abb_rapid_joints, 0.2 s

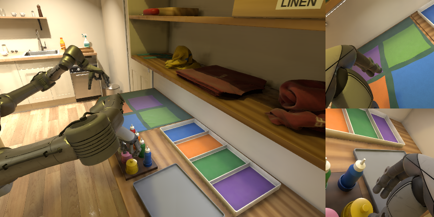R joints 103 64 -93 110 -104 96 -60, 571 -245 132, 0 0 -100, 57 -82 0, 34, tips 14 25 134, 26 76 135, 7 76 135, -11 43 71. L joints 74 62 -34 117 71 -103 60, 637 242 299, 0 0 -100, -100 2 0, 98, tips 9 6 134, 26 -107 137, 7 -110 135, -11 -43 71. Torso joints 580. Base. Camera 280 -839 699, 56 69 -46, 78 -62 2
T_ROB_R: MoveAbsJ [103.4,64.2,-92.9,110.3,-103.8,96.1,-60.4], vmax, fine, tool0;
T_ROB_R: g_MoveTo 34.1;
T_ROB_R: Set_thumb [14.4,25.5,134.3];
T_ROB_R: Set_index [25.6,75.5,135.4];
T_ROB_R: Set_middle [7.1,76.0,135.3];
T_ROB_R: Set_ring [-10.7,43.5,71.0];
T_ROB_L: MoveAbsJ [74.0,62.2,-34.3,116.6,70.9,-102.6,60.0], vmax, fine, tool0;
T_ROB_L: g_MoveTo 97.8;
T_ROB_L: Set_thumb [9.4,5.5,134.2];
T_ROB_L: Set_index [25.6,-107.0,136.5];
T_ROB_L: Set_middle [6.5,-110.0,135.3];
T_ROB_L: Set_ring [-10.7,-43.2,71.3];
Set_torso [580.3];
Set_base [0.0,0.0,0.0];

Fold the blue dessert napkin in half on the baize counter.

T_ROB_R: MoveAbsJ [105.4,62.5,-92.4,112.7,-101.7,97.4,-58.2], vmax, fine, tool0;
T_ROB_R: g_MoveTo 33.9;
T_ROB_R: Set_thumb [14.2,25.4,134.3];
T_ROB_R: Set_index [25.6,76.2,135.4];
T_ROB_R: Set_middle [7.2,76.2,135.6];
T_ROB_R: Set_ring [-10.7,43.5,70.8];
T_ROB_L: MoveAbsJ [72.5,63.6,-35.7,117.8,71.8,-97.9,56.9], vmax, fine, tool0;
T_ROB_L: g_MoveTo 81.9;
T_ROB_L: Set_thumb [11.4,-3.9,133.6];
T_ROB_L: Set_index [25.7,-100.7,135.7];
T_ROB_L: Set_middle [6.5,-99.3,135.3];
T_ROB_L: Set_ring [-10.8,-43.2,70.9];
